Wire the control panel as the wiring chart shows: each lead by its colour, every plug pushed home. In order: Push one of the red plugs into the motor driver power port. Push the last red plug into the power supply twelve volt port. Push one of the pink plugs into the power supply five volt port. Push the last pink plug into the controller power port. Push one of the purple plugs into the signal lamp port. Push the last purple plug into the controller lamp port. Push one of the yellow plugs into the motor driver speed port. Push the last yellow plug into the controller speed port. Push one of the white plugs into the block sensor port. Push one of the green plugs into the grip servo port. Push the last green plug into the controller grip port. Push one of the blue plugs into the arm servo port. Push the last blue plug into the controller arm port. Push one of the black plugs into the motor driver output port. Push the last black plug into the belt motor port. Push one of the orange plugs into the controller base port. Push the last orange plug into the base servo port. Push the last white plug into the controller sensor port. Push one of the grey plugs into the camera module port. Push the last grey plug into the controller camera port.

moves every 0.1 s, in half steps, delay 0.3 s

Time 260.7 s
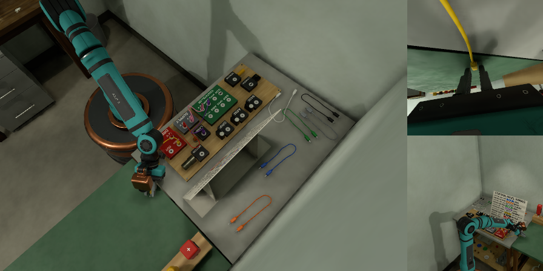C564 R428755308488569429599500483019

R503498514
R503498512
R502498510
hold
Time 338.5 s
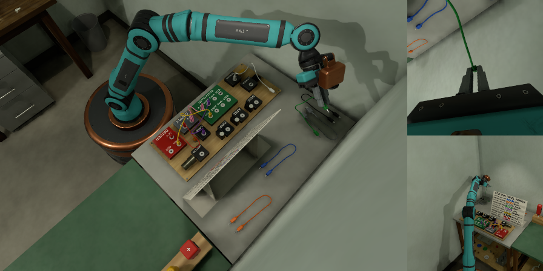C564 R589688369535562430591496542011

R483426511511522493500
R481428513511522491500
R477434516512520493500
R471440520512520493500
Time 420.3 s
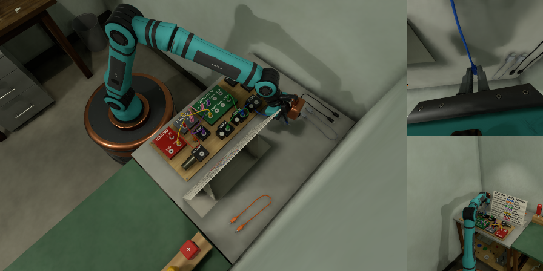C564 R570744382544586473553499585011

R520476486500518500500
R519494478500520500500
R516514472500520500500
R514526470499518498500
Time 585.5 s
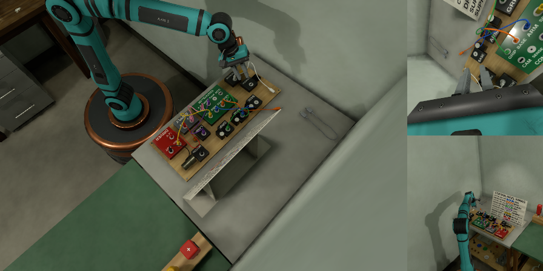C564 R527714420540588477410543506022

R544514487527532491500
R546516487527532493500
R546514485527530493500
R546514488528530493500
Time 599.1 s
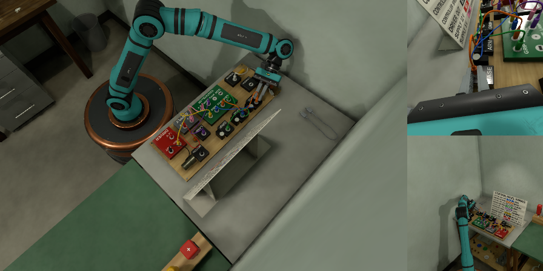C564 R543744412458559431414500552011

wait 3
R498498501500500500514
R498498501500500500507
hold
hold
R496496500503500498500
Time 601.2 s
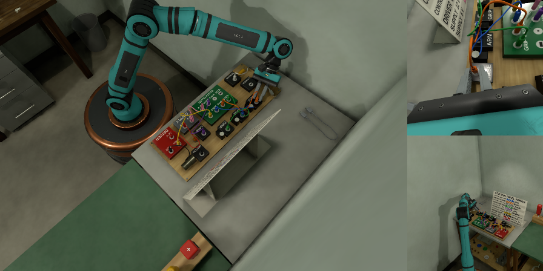C564 R543744412464572441414500552018

hold
hold
R498494501
hold
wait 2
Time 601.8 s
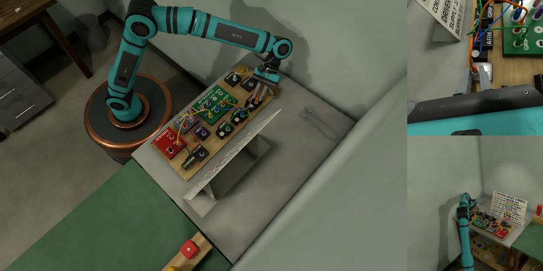C564 R543744412466575443414500552018

R497496499499498498482
hold
hold
R498496501500500500500
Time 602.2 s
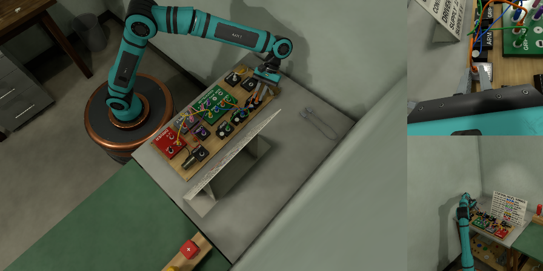C564 R543743412466575443414500552018

hold
hold
hold
hold
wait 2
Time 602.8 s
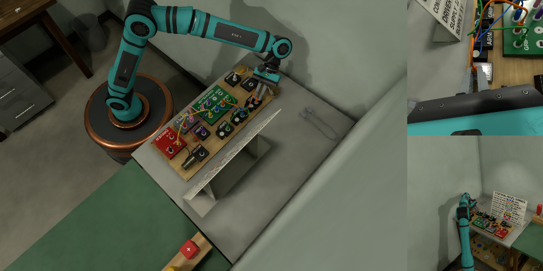C564 R543743412466575443414500551011

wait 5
R498500501
R498502501
R498504501
R498506501
R498508501502500499500
R498508501
R498510501
R498510501
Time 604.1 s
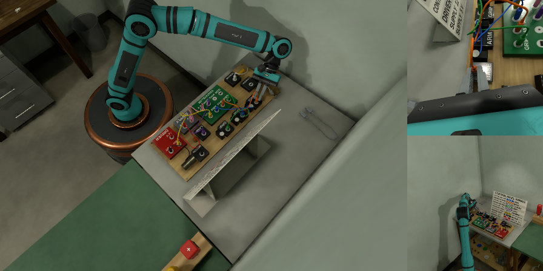C564 R543744412466575443414500551011

R498512501
hold
hold
hold
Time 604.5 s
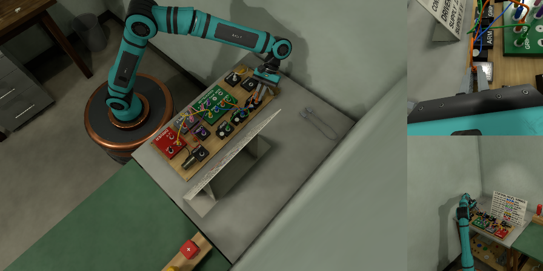C564 R543745412466575443414500551011

hold
hold
hold
hold
R498504501
R498502501
R497500499
R497498499
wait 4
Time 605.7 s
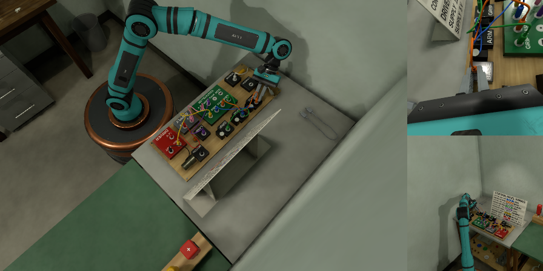C564 R543745412466575443414500551011

hold
hold
hold
R498496501
hold
R498494501
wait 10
R498492501
hold
hold
hold
hold
hold
hold
hold
hold
hold
R498492501498500501514
R498492501498500501510
hold
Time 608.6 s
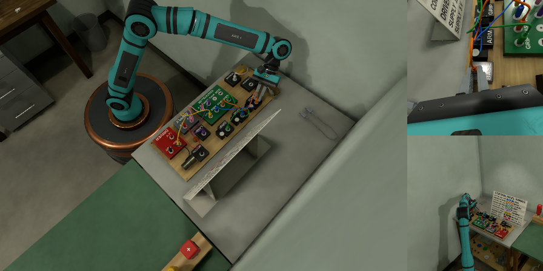C564 R543745412467576444414500551011

hold
hold
hold
hold
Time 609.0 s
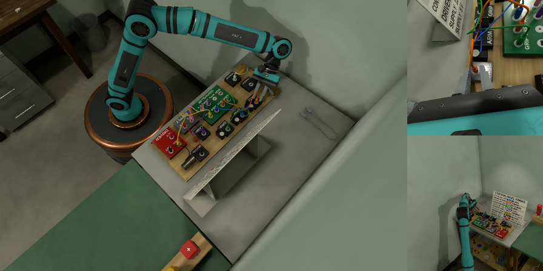C564 R543744412466575443414500551021

hold
R496500500
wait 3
R498492501
R500486504
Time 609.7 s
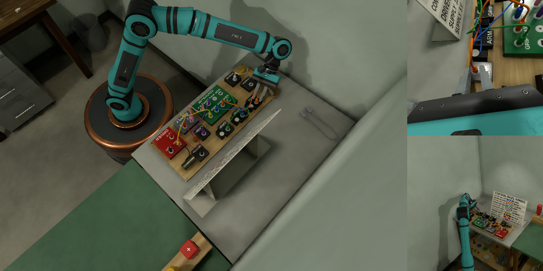C564 R543745412466575443414500551021

R502474508
R504464511
R504454511
R505452513
R505454513
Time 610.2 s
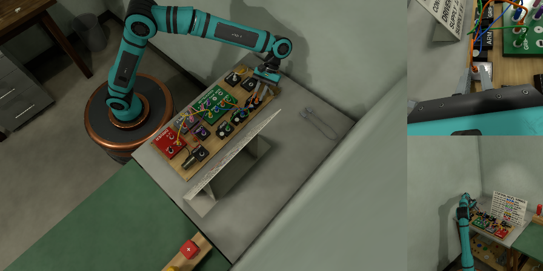C564 R543743413466575443414500551021

R505456513
R504466511
R502474508
hold
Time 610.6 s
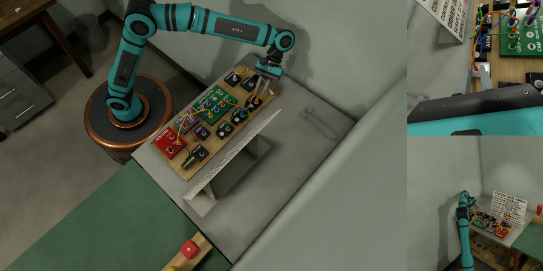C564 R544736415466575443414500551021

R498492501
hold
hold
R496496500
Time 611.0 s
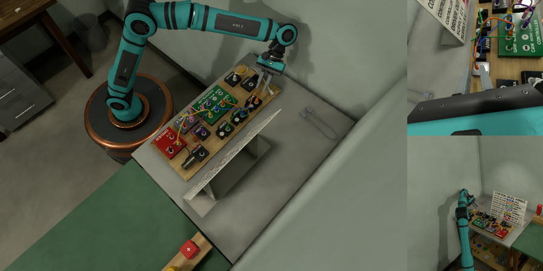C564 R545731417466575443414500551021

R496494500501502497500
R497490499499504494500
R498488501498506489500
R500484500497510483500
R500482500497514476504
R500478500496518472500
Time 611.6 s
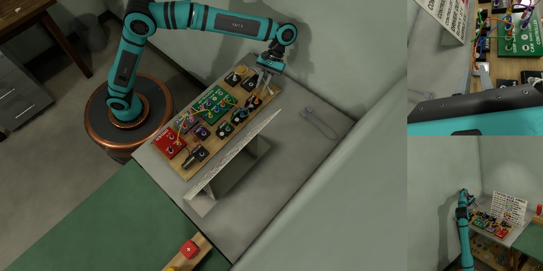C564 R545730417466575444414500552021

R500478500496520466497
R501480502497522465500
R501480502497522464500
R501478502498524464500
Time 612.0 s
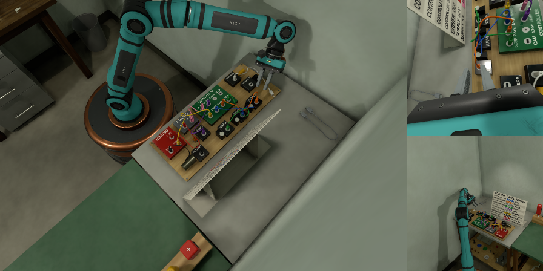C564 R546727416472578444420513559025

R501478501498524463500
R503482503499524466500
R503484505500524466500
R508488509501524466500
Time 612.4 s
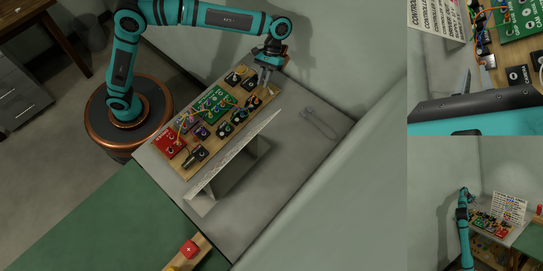C564 R546725417481582446432529567022

R512492511502526465504
R515496514504526465500
R515500514506526467497
R516500518505526467500
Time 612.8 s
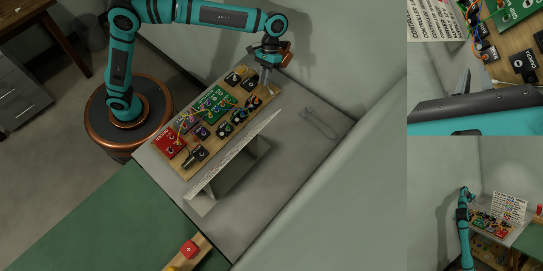C564 R547722417492585448454543578022

R517502519507526467500
R518502519507526467500
R517504518508526467500
R516504518510526469500
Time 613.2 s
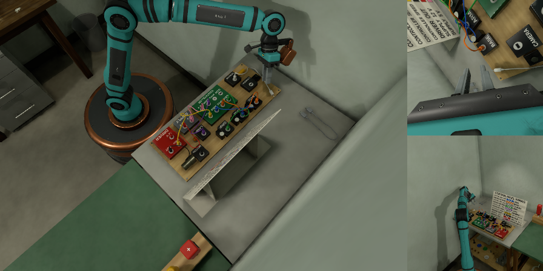C564 R551722420502587451477548585023

R515506517509526468500
R514506514511526470500
R513508513511526469500
R512512510514528470500
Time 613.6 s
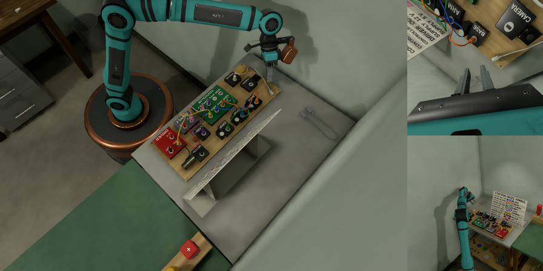C564 R554723423512588454502546589023

R510516508514528470500
R509518508515528471500
R507520508515526471500
R508520508516526470500
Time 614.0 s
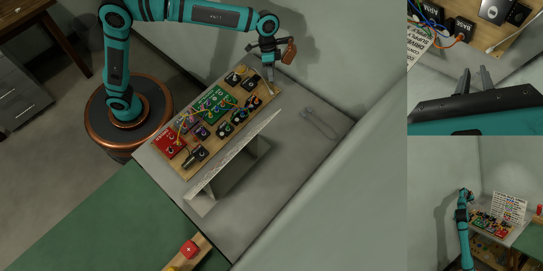C564 R557726426521588458526537589023

R507518505517526470500
R507518505515526474500
R507518508516524476500
R507518507514518481500
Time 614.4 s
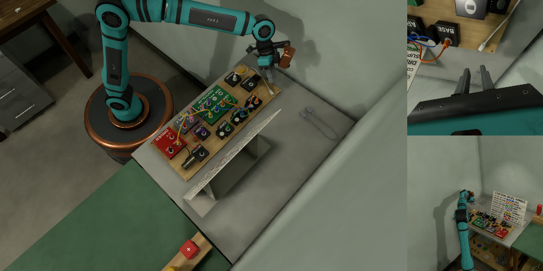C564 R559729427529588461544524587023

R506518505511514485500
R504518505505508491500
R504518505503506495500
R503516503
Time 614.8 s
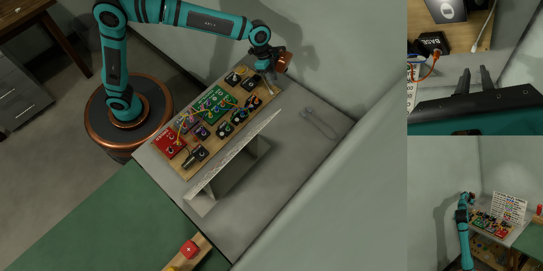C564 R561734428538586465561505579023

R501514502
R498514501
R498512501
R498512501
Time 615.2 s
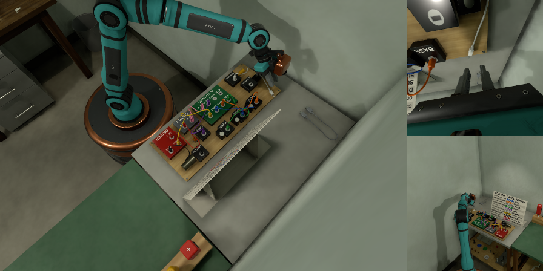C564 R562737429540585466565500576023

R498510501
R497508503
R496506501
R497504500
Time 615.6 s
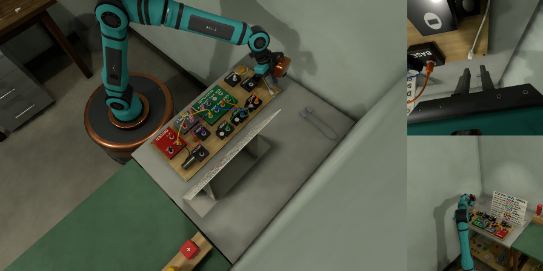C564 R563740429540585466565500576023

R497502500
hold
hold
R498496501
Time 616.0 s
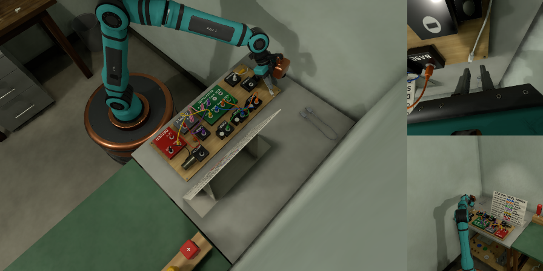C564 R563742429540585466565500576023

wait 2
R497498500500504500500
R499500498500510500500
R497504497500518500500
R499508496500526500500
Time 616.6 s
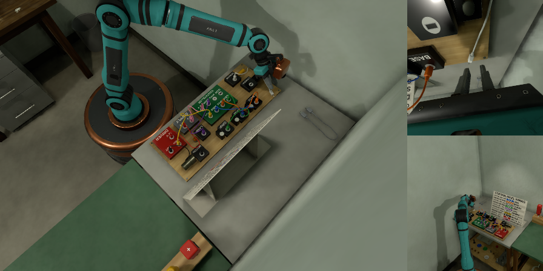C564 R563743429540585466565500576023

R496510496499530499500
R496510496499534499500
R495510496500534500500
R497510495500536500500
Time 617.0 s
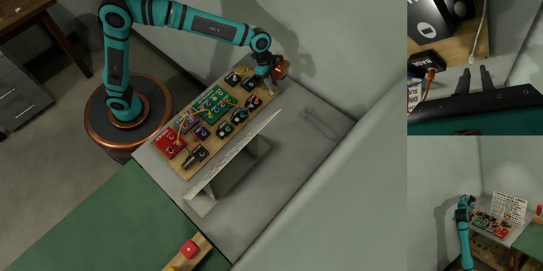C564 R563744428536585463572500569023

R499512494500534500500
R498512496500532500500
R496512498500524500500
R496516498500516500500
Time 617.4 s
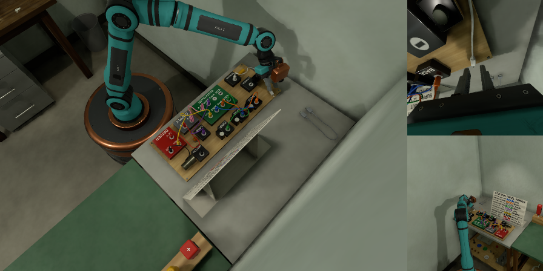C564 R563747427527585455587500550023

R497518501
R497518501
R497512501
R498508499
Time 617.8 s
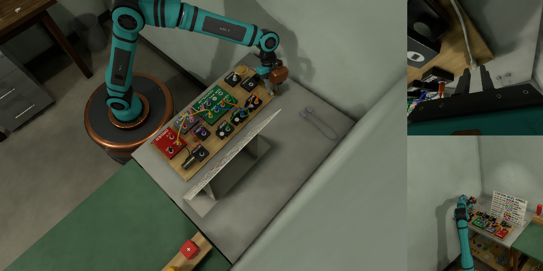C564 R563749427520585452593499538023

hold
hold
hold
R497496501500500500477
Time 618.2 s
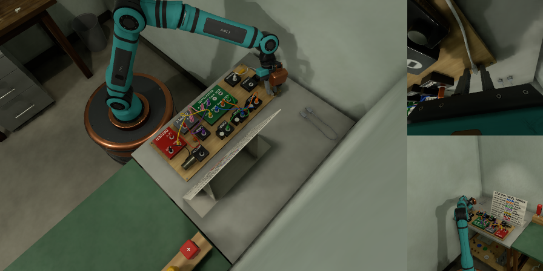C564 R563753427520585451593499537023

hold
hold
hold
hold
hold
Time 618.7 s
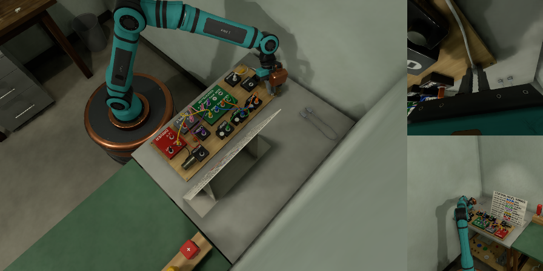C564 R563753427520585451593500537011

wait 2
R497494501
R497492501
R497488501
R496484500
R495478502
R495472502
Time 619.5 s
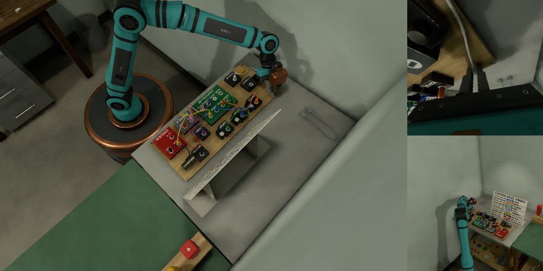C564 R563752427520585451593500537011

R495470502
R496470500499500502500
R494468500497496503500
R494468500494490504500
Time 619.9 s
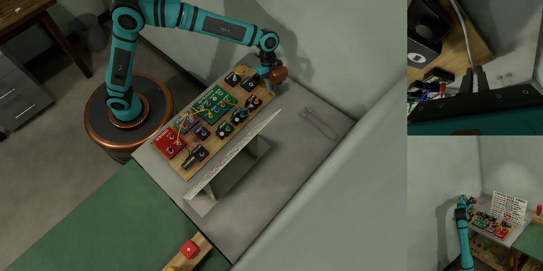C564 R562749427520585451593499537011

R490464498493482508500
R486462498492476509500
R482458496488470512500
R479454496486466515500
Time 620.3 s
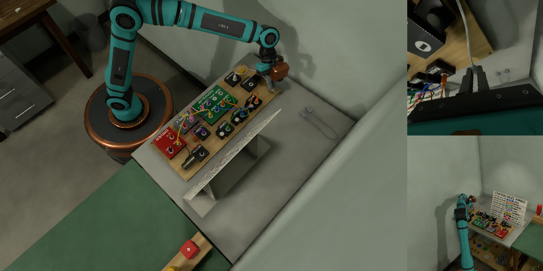C564 R561744427520584450591502540011

R477452496484464516500
R477452495485464516500
R476450495485466517500
R475448495483466517500
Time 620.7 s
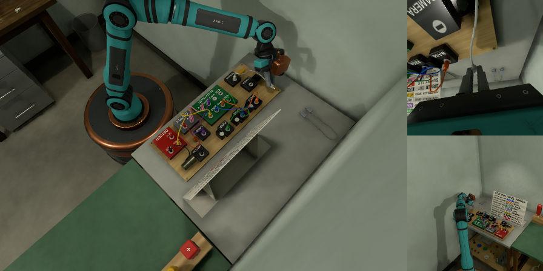C564 R558736426522582448581513556011

R477450495484464518500
R476450495484464518500
R478450495484464519500
R478450494482466519500
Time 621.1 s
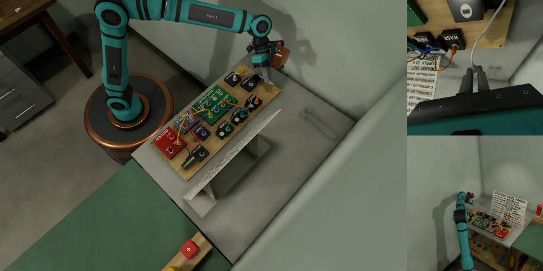C564 R554728425525580445565528571011

R478450496482466519500
R476452495482466520500
R473452496483466520500
R470454495482466519500
